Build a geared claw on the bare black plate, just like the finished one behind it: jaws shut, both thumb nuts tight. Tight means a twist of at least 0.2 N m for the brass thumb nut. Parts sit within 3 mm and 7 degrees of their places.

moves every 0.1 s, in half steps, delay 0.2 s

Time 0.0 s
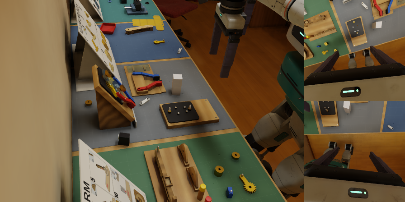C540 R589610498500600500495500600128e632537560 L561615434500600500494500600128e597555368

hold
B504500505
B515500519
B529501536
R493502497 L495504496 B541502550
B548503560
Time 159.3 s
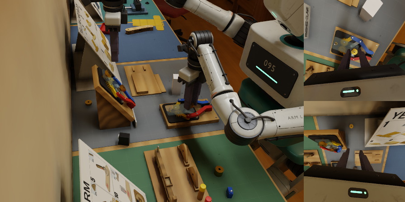C540 R475628461500600500494500600040e530585507 L546666441501600501573499568030e569626375

hold
L500500500500500500496
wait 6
L500500500500508500500
L500500500500538500500
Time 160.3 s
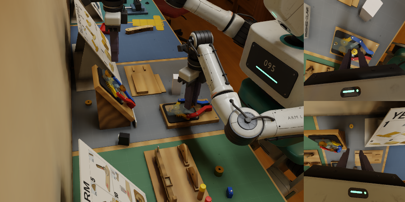C540 R475628461500600500494500600040e530585507 L546666441501600501573499569024e569626375

L500500500500566500500
L500500500500576500500
L500500500500578500500
L500500500500578500500
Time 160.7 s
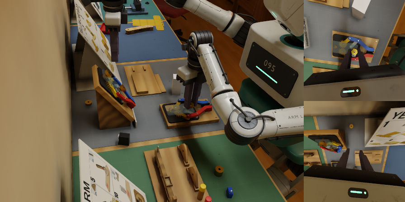C540 R475628461500600500494500600040e530585507 L546666441501600500588499547024e569625375

L500500500500578500500
L500500500500578500500
L500500500500580500500
L500500500500580500500
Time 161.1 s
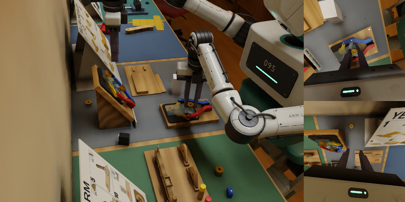C540 R475628461500600500494500600040e530585507 L546666441501600500599499489024e569624374

L500500500500578500500
L500500500500578500500
L500500500500578500500
L500500500500578500500
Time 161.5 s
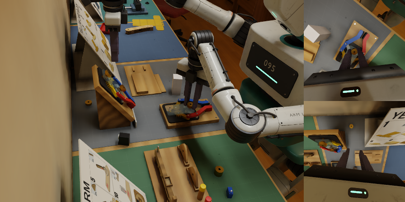C540 R475628461500600500494500600040e530585507 L546666441501600499576499435024e568622374

L500500500500580500500
L500500500500580500500
L500500500500578500500
L500500500500578500500
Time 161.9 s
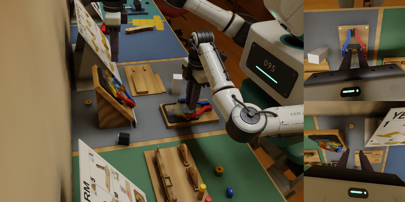C540 R475628461500600500494500600040e530585507 L546666441500600499526499403024e568621373

L500500500500578500500
L500500500500578500500
L500500500500580500500
L500500500500572500500
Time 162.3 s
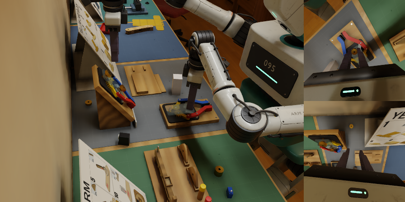C540 R475628461500600500494500600040e530585507 L546666441499600499468499405024e568620373

L500500500500542500500
hold
hold
L500500500500500500514
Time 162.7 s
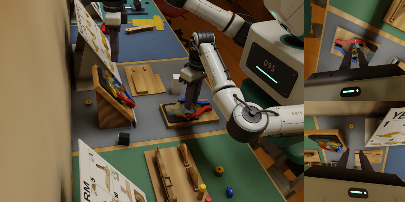C540 R475628461500600500494500600040e530585507 L546666441499600499427499431024e568620372

hold
hold
hold
hold
hold
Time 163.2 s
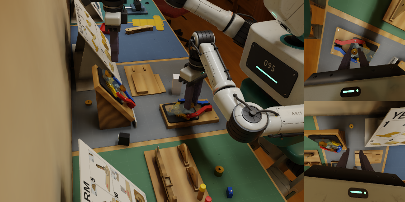C540 R475628461500600500494500600040e530585507 L546666441499600499427499432038e568620372

L500500500500488500500
L500500500500446500500
L500500500500404500500
L500500500500384500500
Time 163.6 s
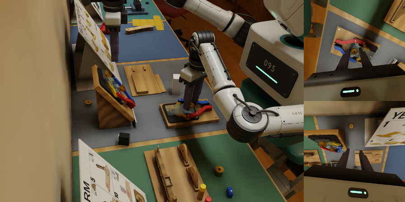C540 R475628461500600500494500600040e530585507 L546666441499600499433499425038e568620372

L500500500500382500500
L500500500500382500500
L500500500500382500500
L500500500499382498500
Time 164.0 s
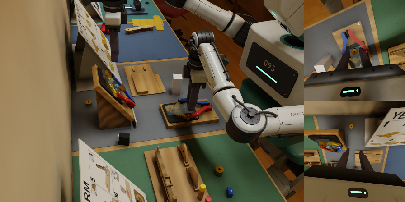C540 R475628461500600500494500600040e530585507 L546666441500600499513499401038e568622373

L500500500499380498500
L500500500498380501500
L502500499498382501500
L500500500500382500500
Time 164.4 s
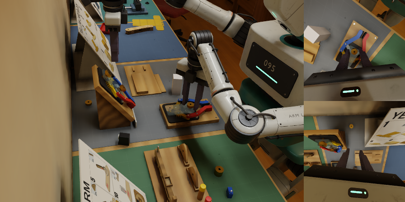C540 R475628461500600500494500600040e530585507 L546666441501600499586498449038e569624374

L500500500500382500500
L500500500499382498500
L501502502500394500500
L500500500500436500500
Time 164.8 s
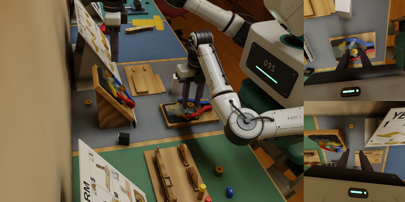C540 R475628461500600500494500600040e530585507 L547666441501600500594499535038e569627375

L500500500500500500500
hold
hold
hold
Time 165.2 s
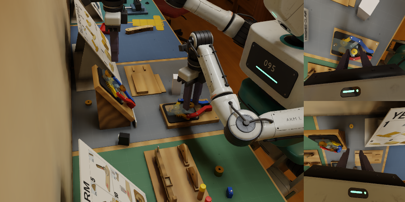C540 R475628461500600500494500600040e530585507 L547666441501600501579499562038e569629376

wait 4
Le499488494
Le497466483
Le497448476
Le498442478
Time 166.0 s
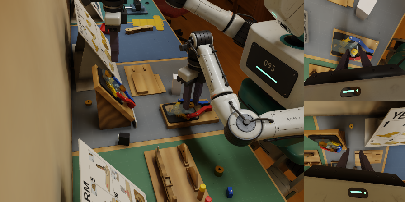C540 R475628461500600500494500600040e530585507 L546666441501600501579499561038e569628376

Re502500499 Le500438481
Le501440487
hold
hold
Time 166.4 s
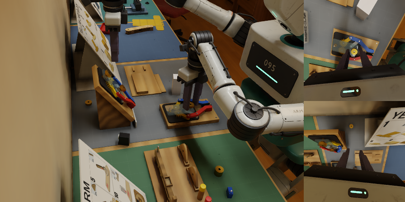C540 R475629461500600500494500600040e530585507 L546666441501600500579499561038e568616371

hold
hold
L500500500500474500500
L500500500500452500500
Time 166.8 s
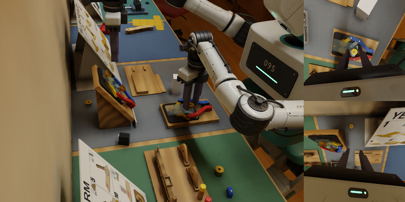C540 R475628461500600500494500600040e530585507 L546666441501600500579499561038e569611370

L500500500500468500500
L500500500500490500500
hold
hold
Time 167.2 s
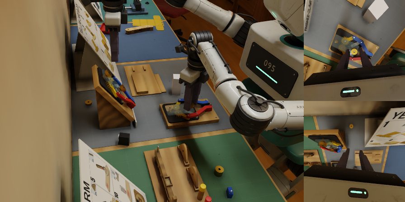C540 R475628461500600500494500600040e530585507 L546666441501600501564499577038e569612370

hold
L500500500500500500496
hold
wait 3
L500500500500500500496
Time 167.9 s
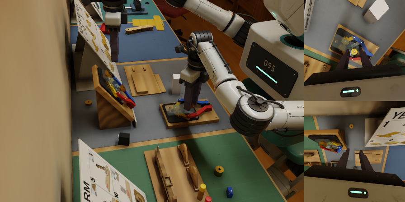C540 R475628461500600500494500600040e530585507 L546666441501600501563499577035e569612370

hold
L500500500500500500496
hold
L500500500500500500496
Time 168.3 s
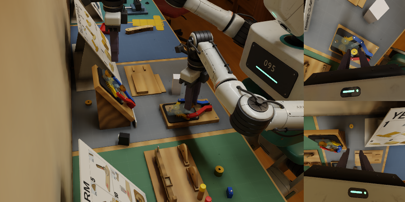C540 R475628461500600500494500600040e530585507 L546666441501600501563499577026e569612370

hold
hold
hold
L500500500500500500496
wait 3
L500500500500518500500
L500500500500550500500
L500500500500572500500
L500500500500578500500
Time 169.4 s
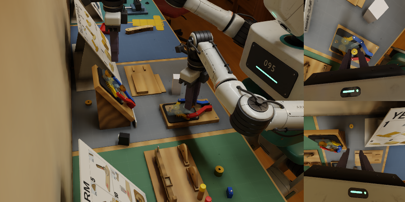C540 R475628461500600500494500600040e530585507 L546666441501600501567499574025e569612370

L500500500500578500500
L500500500500578500500
L500500500500580500500
L500500500500580500506
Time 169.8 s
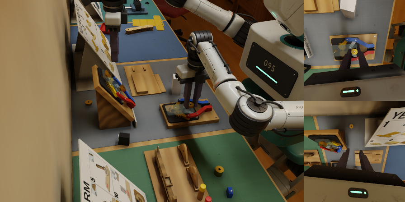C540 R475628461500600500494500600040e530585507 L546666441501600500597499526024e568612371

L500500500502578499500
L500500500502578499500
L500500500500578500500
L500500500500578500500
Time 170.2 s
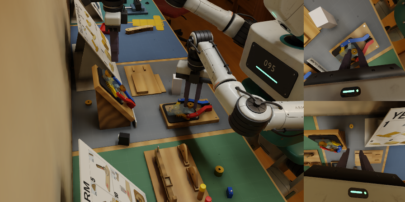C540 R475628461500600500494500600040e530585507 L546666441501600499594499467024e568613371

L500500500500580500500
L500500500500580500500
L500500500500578500500
L500500500500578500500
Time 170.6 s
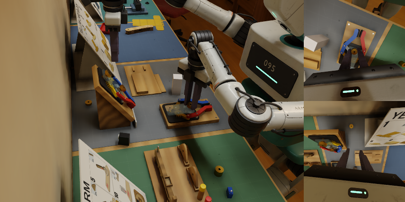C540 R475628461500600500494500600040e530585507 L546666441501600499559499419024e568614371

L500500500500578500500
L500500500500578500500
L500500500500580500500
L500500500500580500500
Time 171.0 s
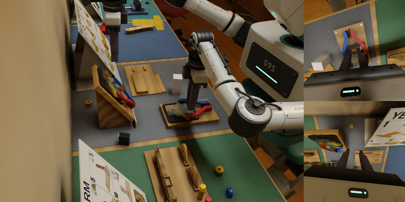C540 R475628461500600500494500600040e530585507 L546666441500600499504499400024e568614371

L500500500500578500500
L500500500500560500500
L500500500500530500500
hold
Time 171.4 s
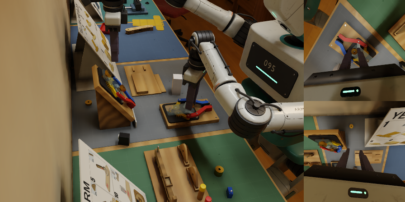C540 R475628461500600500494500600040e530585507 L546666441499600499447499415024e568615371

hold
L500500500500500500514
hold
hold
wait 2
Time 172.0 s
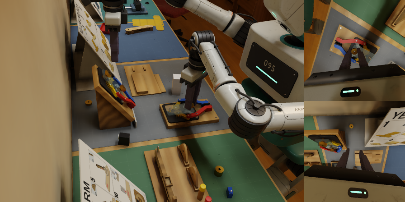C540 R475628461500600500494500600040e530585507 L546666441499600499436499423024e568615371

hold
hold
L500500500500474500500
L500500500500426500500
L500500500500392500500
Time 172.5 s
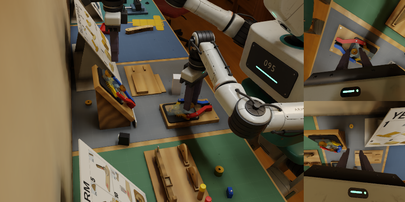C540 R475628461500600500494500600040e530585507 L546666441499600499436499423038e568615371

L502500499500382500500
L502500499500382500500
L500500500500382500500
L500500500499382498500
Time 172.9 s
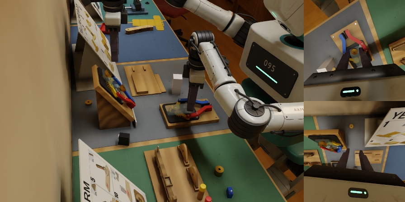C540 R475628461500600500494500600040e530585507 L546666441500600499501499400038e568616372

L500500500499382498500
L501500502498382501500
L500500500498382501500
L500500500500382500500
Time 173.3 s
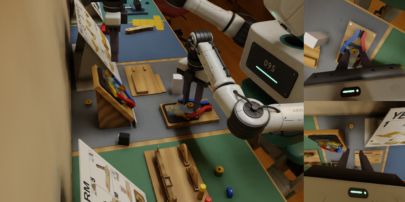C540 R475628461500600500494500600040e530585507 L546666441502600499579498438038e568617372

L500500500500380500500
L500500500500382500500
L500500500500382500500
L500500500500408500500
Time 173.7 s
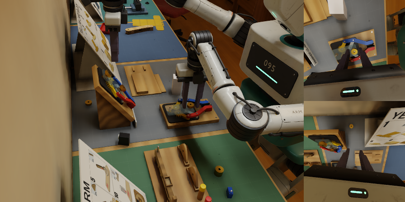C540 R475628461500600500494500600040e530585507 L546666441502600500597498523038e568619372

L500500500500456500500
hold
hold
hold
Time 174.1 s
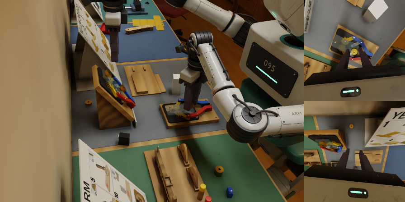C540 R475628461500600500494500600040e530585507 L546666441501600501564499577038e568620372

hold
L501500502500500500496
hold
L500500500
hold
L500500500500500500496
